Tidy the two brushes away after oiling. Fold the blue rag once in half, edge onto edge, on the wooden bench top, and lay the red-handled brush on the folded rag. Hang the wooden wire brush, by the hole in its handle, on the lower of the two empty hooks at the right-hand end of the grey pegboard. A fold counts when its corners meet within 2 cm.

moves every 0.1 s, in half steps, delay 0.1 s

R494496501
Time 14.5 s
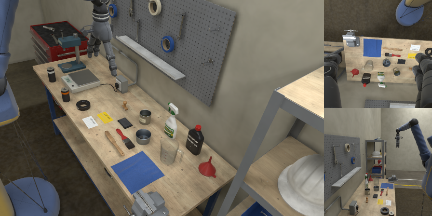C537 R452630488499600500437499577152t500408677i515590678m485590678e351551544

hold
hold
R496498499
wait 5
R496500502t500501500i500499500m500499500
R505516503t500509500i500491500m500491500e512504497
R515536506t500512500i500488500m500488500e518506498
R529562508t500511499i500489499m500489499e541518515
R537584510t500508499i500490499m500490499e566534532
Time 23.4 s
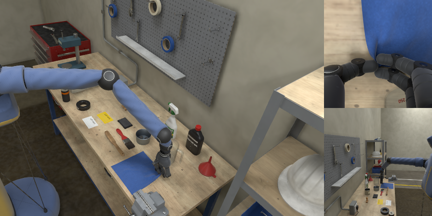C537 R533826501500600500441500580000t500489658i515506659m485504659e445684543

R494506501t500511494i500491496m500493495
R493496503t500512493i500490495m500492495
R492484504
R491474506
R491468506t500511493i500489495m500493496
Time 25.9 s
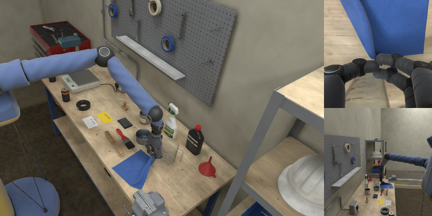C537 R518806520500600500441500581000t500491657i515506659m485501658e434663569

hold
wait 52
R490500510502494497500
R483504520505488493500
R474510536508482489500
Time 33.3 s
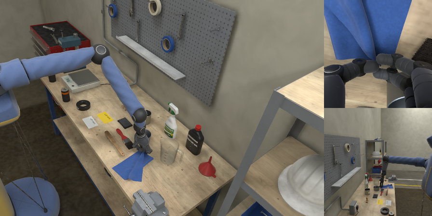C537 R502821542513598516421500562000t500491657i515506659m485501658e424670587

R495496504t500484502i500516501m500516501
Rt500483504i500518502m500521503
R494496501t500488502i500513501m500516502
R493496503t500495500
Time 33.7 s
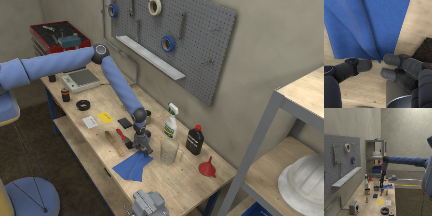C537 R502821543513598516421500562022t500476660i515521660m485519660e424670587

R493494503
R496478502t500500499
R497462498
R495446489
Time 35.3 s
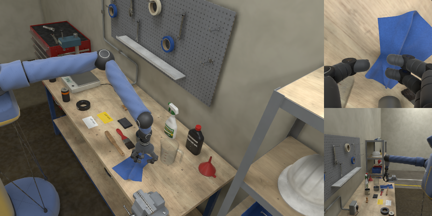C537 R505804501502600505401502510030t500473659i515526660m485525660e435672569

R506498430490470503500
R504496449492476501500
R501496464496484499500
R499494484498492499500
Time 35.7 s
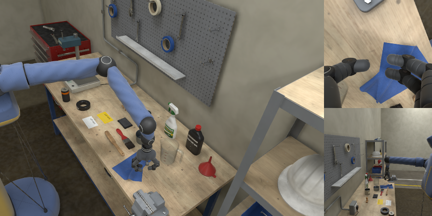C537 R507805490500600500400500493030t500473659i515526660m485525660e437676565

R496496495
hold
hold
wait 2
R498498499
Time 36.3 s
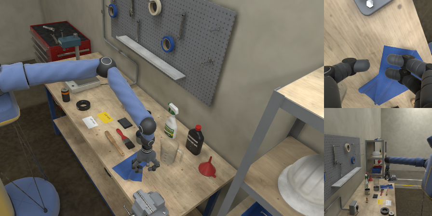C537 R507805488500600500400500491030t500473659i515526660m485525660e437677564

hold
hold
hold
R490510497500504500500
R481526492500506500500
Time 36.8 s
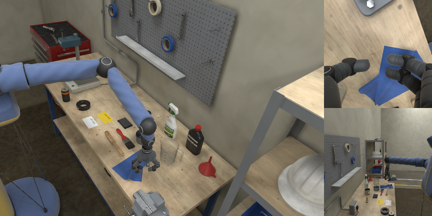C537 R506806488500600500400500492030t500473659i515526660m485525660e437678564

R472546485500510500500
R467558481500514500500e506536482
R472558485500512500500e506538482
R480550490498508499500e506536485
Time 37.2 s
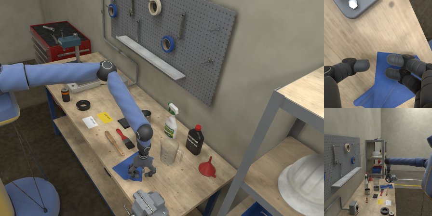C537 R501817485500600500400500500030t500473659i515526660m485525660e438684562

R487544498
R496528502
R496524502
R497518500
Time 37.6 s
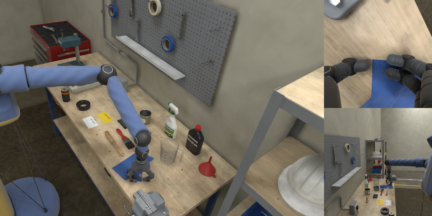C537 R500825484500600500400500502030t500473659i515526660m485525660e438688562

Rm500501501
R497508500i500500501m500501502
hold
Ri500500502m500502503
Rt500504501i500497502m500498503
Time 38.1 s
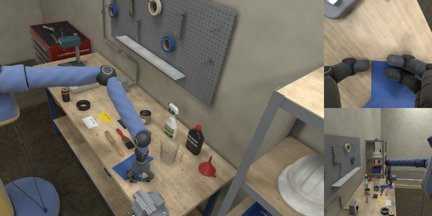C537 R500825484500600500400500502029t500473658i515525659m485525658e438689561

R496508499t500505501i500496501m500497502
R493508500i500496501m500497502
R492508501t500503500i500496500m500496501
R492506501i500496501
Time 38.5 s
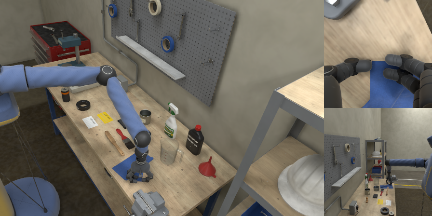C537 R500825484500600500400500502021t500477658i515522659m485521659e438690561

R490506500t500502501i500496501m500497502
R490506500t500503501i500496501m500497502
R490506500t500503501i500496501m500497502
Rt500503501i500496501m500497502
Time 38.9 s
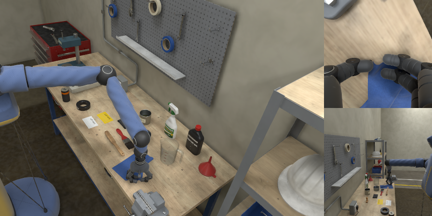C537 R498825484500600500400500502014t500480658i515517659m485516659e438689562

R492506501t500503501i500496501m500497502
R490506500t500504501i500496501m500497502
R490508500i500496500m500496501
R490508500t500504500i500496501m500496501
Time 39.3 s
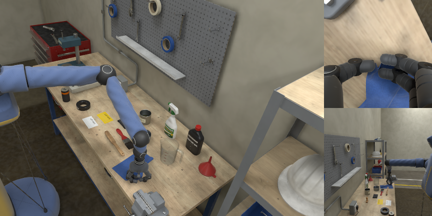C537 R497825484500600500400500502005t500484658i515512659m485511659e438689563

R490506500t500504500i500496501m500497501
R490506500i500496501m500497502
Rt500503501i500496501m500497502
Rt500503501i500496501m500497502
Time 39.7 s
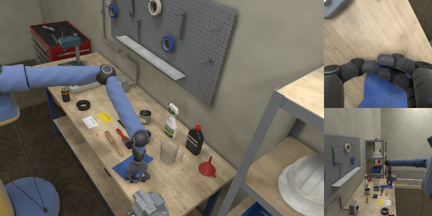C537 R496825484500600499400500502000t500487658i515507659m485506659e437689563

Rt500504501i500496501m500502501
Rt500502499i500499500m500499500
Rt500507496i500496497m500494497
R494506501t500511493i500493495m500490495
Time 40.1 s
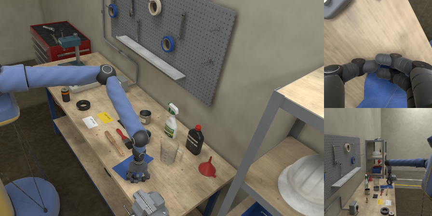C537 R497825484500600500400501502000t500489658i515504659m485506659e437689563

R494496505500502500500t500512493i500492495m500489495
R491486509500504500500
R491476513500506500500
R489470512500508500500t500511493
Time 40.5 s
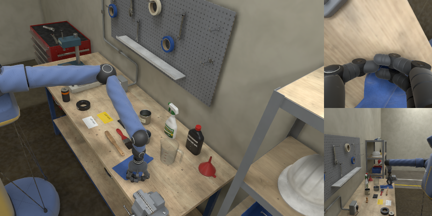C537 R496824486500600500400500504000t500490657i515501657m485505659e437687565

R491468513500508500500m500489495
R491472513500508500500
R487476518500514500500
R483482527499522502500
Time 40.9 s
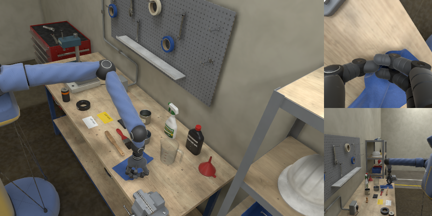C537 R494819488501600500400501510000t500490657i515501657m485505659e436684568

R479482537499530502500
R474482543500534500500
R468482541500536500500
R459484537502536501500
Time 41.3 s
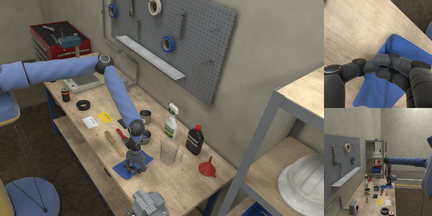C537 R489816497500600500406500535000t500491657i515501657m485505659e431676576

R450488526500536500500
R442492515500534500500
R440494511500532500500
R441494510500528503500
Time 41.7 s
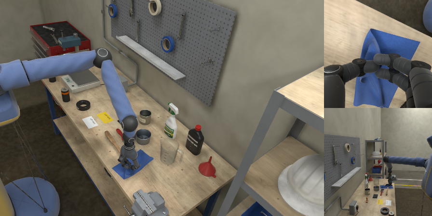C537 R478814501501600500418501557000t500491657i515501657m485505659e428671582

R453494508500522503500
R467494506499516502500
R483496503500510500500
R492498501
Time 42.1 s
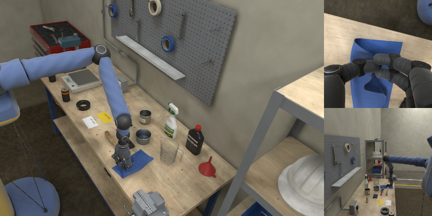C537 R471814502500600500426500567000t500491657i515501657m485505659e426669584

Rt500511493
hold
hold
R480504500
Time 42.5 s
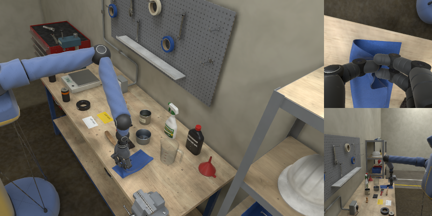C537 R471814502500600500426500567000t500491657i515501657m485505659e426669584

R464514499e499512504
R454522499e498520506
R454522499e498520506
R461524497
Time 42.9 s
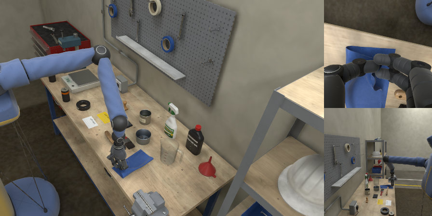C537 R464818502500600500426500567000t500491657i515501657m485505659e425671585

R471520496
R482512497
hold
hold
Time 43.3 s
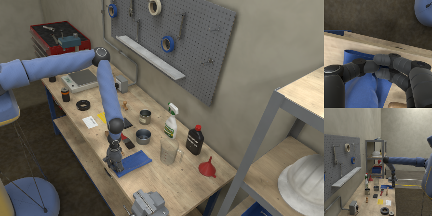C537 R460821501500600500426500567000t500491657i515501657m485505659e425674586

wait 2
R496496502t500505496i500501499m500496497
Rt500494501i500511502m500507500
R495496504t500487503i500513502m500514501
Rt500486503i500511501m500515501
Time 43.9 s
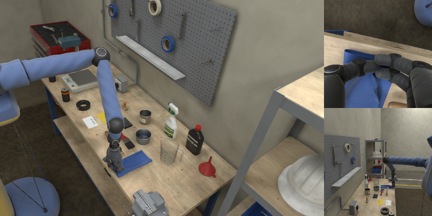C537 R460821501500600500426500567000t500490657i515504658m485507659e425674586

R493498503t500492501i500511502m500510501
Rt500498499i500508501m500504500
R496494502i500505501
R497478500
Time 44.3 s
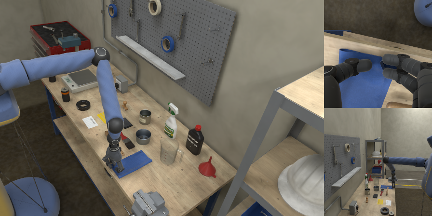C537 R459821502500600500426500567020t500477659i515519660m485521660e424674587

R501462498
R518454488
R534456480
R540464475
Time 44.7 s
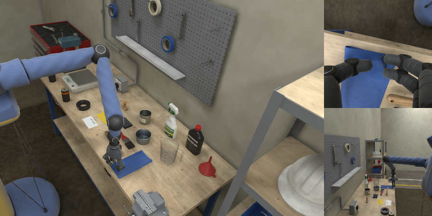C537 R461815501500600500426500567020t500478658i515520660m485521660e424670587

R534474480
R520486490
hold
hold
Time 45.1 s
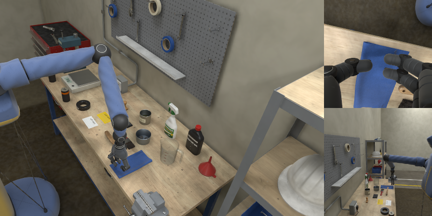C537 R468810497499600500426500567020t500478658i515520660m485521660e427667582

hold
R488502506500504500500t500496500i500504500m500504500
R476510513500510500500
R463520520498518499500
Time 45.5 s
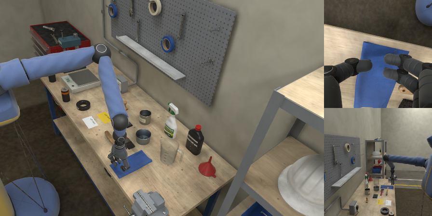C537 R467811498500600500427500568022t500477658i515521660m485522660e427667582

R455524525498522499500
R461528524501518498500
R472528515501512498500
R485530507500506500500
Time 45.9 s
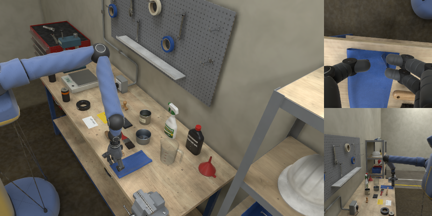C537 R460816502500600500436500577028t500474658i515524660m485525660e424669587

R493528503
R497526500500502500500
R497522500
R496512502
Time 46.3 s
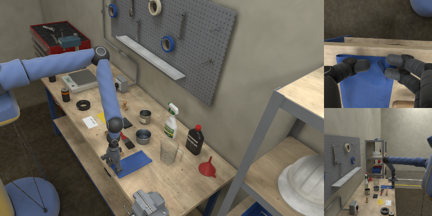C537 R458823503500600500439500579028t500474658i515524660m485525660e424674587

Re505502493
hold
hold
Rt500506500i500496500m500496500
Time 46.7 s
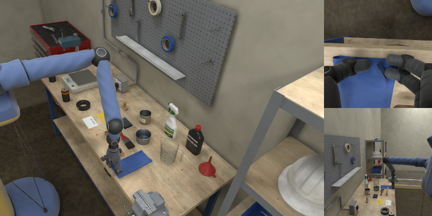C537 R458825503500600500439500579028t500474658i515524660m485525660e424674587

Rt500507500i500495500m500495500
Ri500495500m500495500
Ri500495500m500495500
Rt500502500i500495500m500495500
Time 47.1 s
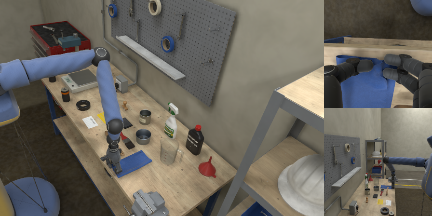C537 R458825503500600500439500579018t500480658i515520660m485520660e424674587

Ri500495500m500495500
Rt500503500i500495500m500495500
Rt500503500i500495500m500495500
Rt500504500i500495500m500495500
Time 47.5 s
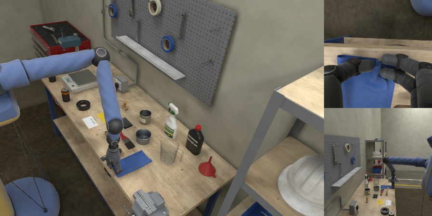C537 R458825503500600500439500579010t500482658i515514660m485515660e424674587

Rt500504500i500495500m500495500
Rt500504500i500495500m500495500
Rt500504500i500495500m500495500
Rt500504500i500495500m500495500
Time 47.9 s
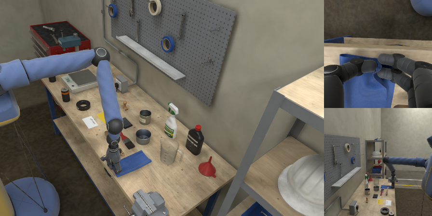C537 R458825503500600500439500579000t500487658i515508660m485509660e424674587

Rt500504500i500496500m500495500
Rt500499500i500499499m500499499
Rt500505497i500495497m500495497
Rt500510494i500491494m500490494
Rt500514491i500488492m500488492
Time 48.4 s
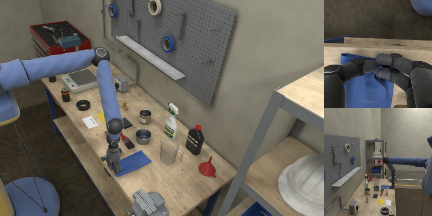C537 R458825503500600500439500579000t500489658i515504660m485506661e424674587

Ri500489493
Rt500513492m500488493
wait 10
R498494499
R500486497
R503476495
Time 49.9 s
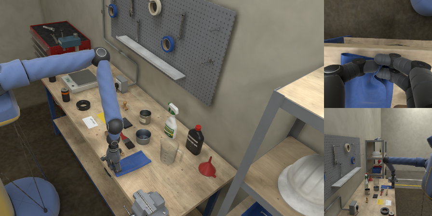C537 R458824503500600500439500579000t500490658i515502659m485506660e425674586

R505472496
R507470497
R505470496
R508468496
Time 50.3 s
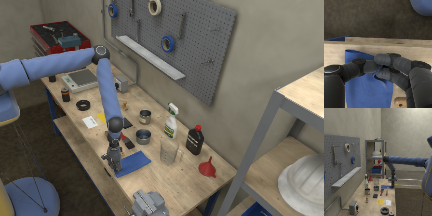C537 R460819502500600500439500579000t500490658i515502659m485506660e425670586

R510462497
R511456498
R508454503
R504456508
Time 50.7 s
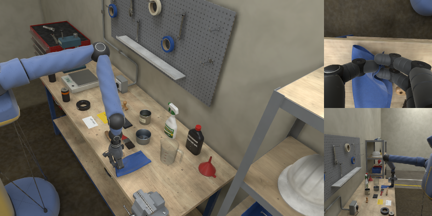C537 R462812502500600500439500579000t500490658i515502659m485506660e424666586

R500464514
R493476517
R492486511
hold
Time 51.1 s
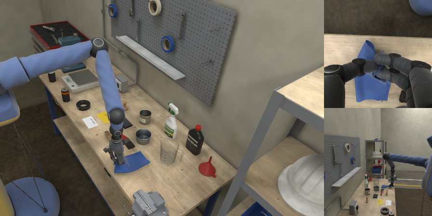C537 R463806504500600500439500579000t500490658i515502659m485506660e422660588

hold
R497498500
hold
hold
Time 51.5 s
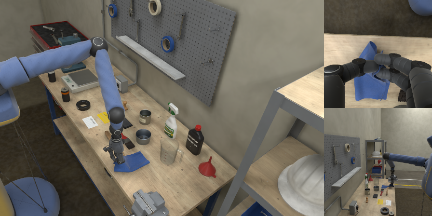C537 R462805504500600500439500579000t500490658i515502659m485506660e422660588

R496496502
hold
hold
hold
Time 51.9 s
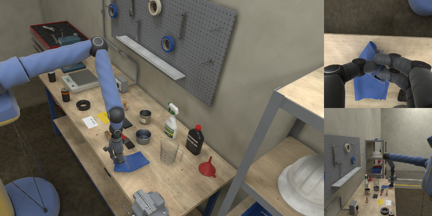C537 R462805505500600500439500579000t500490658i515502659m485506660e421660589

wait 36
R490510497
R479524495
R475534494
R476536493500502500500
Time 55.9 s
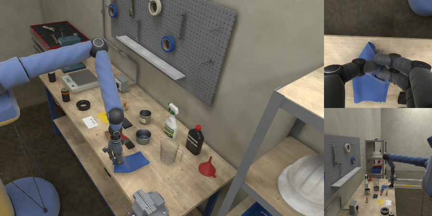C537 R461808504500600500439500579000t500490658i515502659m485506660e422662589

R480534493
R482530494
R485526497
R485522497
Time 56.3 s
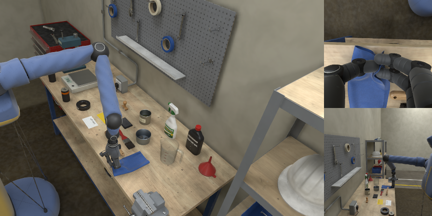C537 R457816503500600500440500580000t500490658i515502659m485506660e423668588

R491512499
hold
R497498500
hold
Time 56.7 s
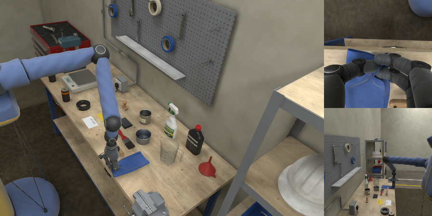C537 R455819502500600500440500580000t500490658i515502659m485506660e423671588

hold
hold
R498496499
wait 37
R497504498e508504489
R498512496
